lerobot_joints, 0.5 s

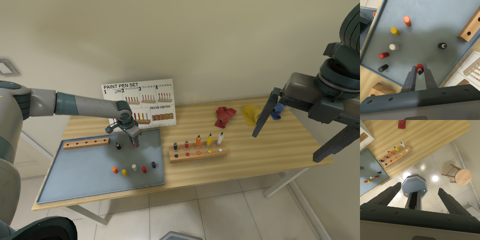R joints 100 47 -73 137 -67 101 -66, 393 -199 488, -1 0 -100, -34 -94 0, 128. L joints 77 50 -115 96 76 -57 22, 561 351 76, 0 0 -100, 49 87 0, 24. Torso joints 891. Base. Camera 133 16 814, 65 12 -75, 19 -98 0
{"right_j1.pos": 100.5, "right_j2.pos": 46.5, "right_j3.pos": -73.5, "right_j4.pos": 137.0, "right_j5.pos": -67.0, "right_j6.pos": 100.8, "right_j7.pos": -66.2, "right_grip.pos": 100, "left_j1.pos": 77.0, "left_j2.pos": 49.9, "left_j3.pos": -114.6, "left_j4.pos": 95.5, "left_j5.pos": 75.9, "left_j6.pos": -56.7, "left_j7.pos": 22.3, "left_grip.pos": 18, "t1.pos": 891.2, "forward.pos": 0.0, "left.pos": 0.0, "turn_left.pos": 0.0}

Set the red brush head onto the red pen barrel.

{"right_j1.pos": 100.5, "right_j2.pos": 46.6, "right_j3.pos": -73.4, "right_j4.pos": 137.0, "right_j5.pos": -67.0, "right_j6.pos": 100.8, "right_j7.pos": -66.2, "right_grip.pos": 100, "left_j1.pos": 79.6, "left_j2.pos": 38.0, "left_j3.pos": -106.7, "left_j4.pos": 100.8, "left_j5.pos": 76.8, "left_j6.pos": -69.2, "left_j7.pos": 92.7, "left_grip.pos": 0, "t1.pos": 891.3, "forward.pos": 0.0, "left.pos": -0.1, "turn_left.pos": 0.0}
